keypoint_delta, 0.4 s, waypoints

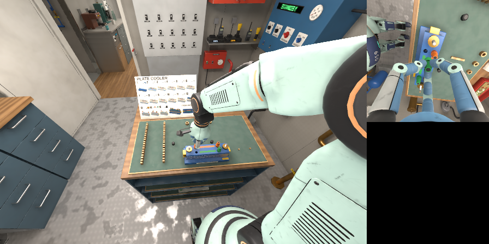R 70 508 315, 0 100 1, 20 -1 98, 9, tips 0 -12 146, 11 6 146, -11 6 147. Base. Head -5 49. Camera 680, 0 75 66, 100 0 0

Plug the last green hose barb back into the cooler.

R499535492502500507499501490t500514492i480489487m521488487 B500500500
